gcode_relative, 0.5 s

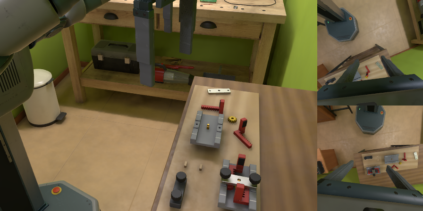R 596 89 351, 0 0 -100, 0 100 0, 128. L 400 479 257, 0 0 -100, 0 100 0, 86. Base. Camera 836 -337 608, -42 69 -59, 85 52 -1

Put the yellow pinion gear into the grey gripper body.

T2 G91 G1 X53.6 Y-14.7 Z-33.8 A0.1 B-0.2 C5.6 S42.1
